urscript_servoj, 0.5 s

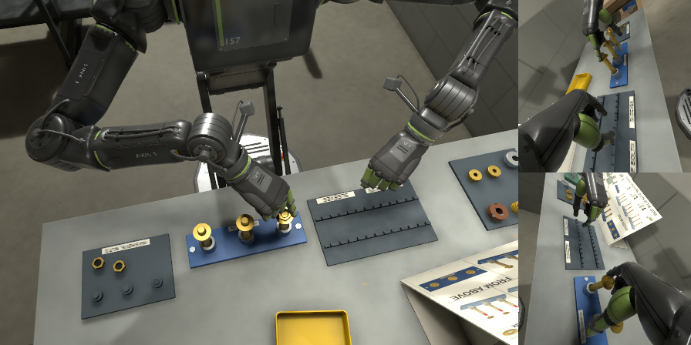R joints 67 39 -68 118 63 -70 23, 432 -42 137, 0 0 -100, 61 79 0, 71, tips 15 -12 123, 16 105 124, 6 44 74, -10 40 66, -22 40 59. L joints 98 68 -108 118 97 -43 -15, 420 205 123, 0 0 -100, -50 87 0, 19, tips 15 -23 124, 15 -71 125, 6 -43 74, -10 -40 65, -21 -39 60. Torso joints 441. Base. Camera 693 -129 786, -46 12 -88, 23 97 1
servoj([1.1646, 0.6769, -1.1800, 2.0605, 1.1072, -1.2256, 0.3933]) # right
rq_move(65) # right
set_thumb([0.015, -0.012, 0.123]) # right
set_index([0.016, 0.105, 0.124]) # right
set_middle([0.006, 0.044, 0.074]) # right
set_ring([-0.010, 0.040, 0.066]) # right
set_little([-0.022, 0.040, 0.059]) # right
servoj([1.7152, 1.1891, -1.8822, 2.0558, 1.6931, -0.7582, -0.2656]) # left
rq_move(205) # left
set_thumb([0.015, -0.023, 0.124]) # left
set_index([0.015, -0.071, 0.125]) # left
set_middle([0.006, -0.043, 0.074]) # left
set_ring([-0.010, -0.040, 0.065]) # left
set_little([-0.021, -0.039, 0.060]) # left
set_torso([0.441])
set_base([0.000, 0.000, 0.0000])

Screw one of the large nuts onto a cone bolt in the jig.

servoj([1.1605, 0.7048, -1.1701, 2.0499, 1.1266, -1.2121, 0.3600]) # right
rq_move(66) # right
set_index([0.016, 0.106, 0.123]) # right
set_middle([0.006, 0.043, 0.073]) # right
set_little([-0.021, 0.040, 0.059]) # right
set_middle([0.006, -0.044, 0.074]) # left
set_base([0.000, 0.000, -0.0001])
